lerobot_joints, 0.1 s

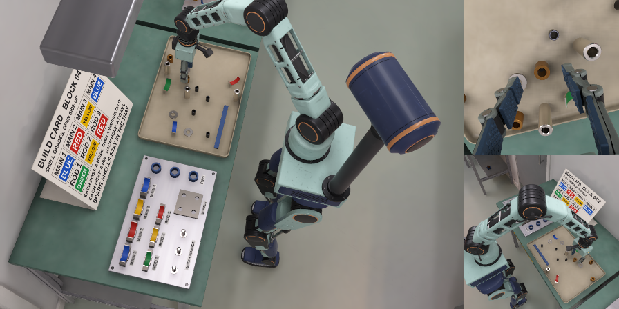R joints 31 42 4 97 -4 42 -24, 492 -243 72, -1 1 -100, 1 100 1, 59. Torso joints 430. Base. Camera 256 789 1641, 0 -43 -90, -97 -21 10
{"j1.pos": 31.0, "j2.pos": 41.8, "j3.pos": 4.2, "j4.pos": 96.5, "j5.pos": -3.9, "j6.pos": 42.3, "j7.pos": -24.3, "grip.pos": 42, "t1.pos": 430.1, "forward.pos": 0.0, "left.pos": 0.0, "turn_left.pos": 0.0}

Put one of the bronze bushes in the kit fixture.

{"j1.pos": 30.7, "j2.pos": 42.7, "j3.pos": 4.0, "j4.pos": 96.6, "j5.pos": -4.0, "j6.pos": 40.9, "j7.pos": -24.0, "grip.pos": 42, "t1.pos": 430.2, "forward.pos": 0.0, "left.pos": -0.1, "turn_left.pos": 0.0}
